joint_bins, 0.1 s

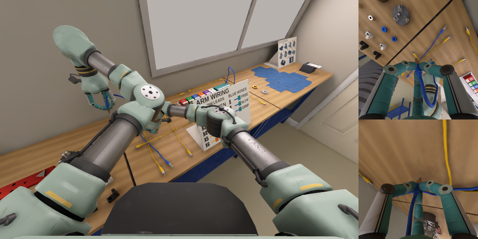R joints 76 -7 -96 58 -122 64 66, 579 181 44, 22 36 -91, -95 27 -12, 7, tips 0 -13 144, 9 5 143, -9 6 142. L joints 86 -23 62 92 25 157 -116, 518 319 283, 0 0 -100, 94 34 0, 7, tips 0 11 144, 10 -7 144, -10 -6 144. Torso joints 437. Base. Head 0 46. Camera 109 1 623, 69 0 -72, 0 -100 0

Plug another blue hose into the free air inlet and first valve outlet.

134 130 129 133 130 133 129 36 128 128 128 128 128 128 128 128 128 129 128 129 128 129 126 129 46 128 128 128 128 128 128 128 128 128 128 128 128 128 128 128
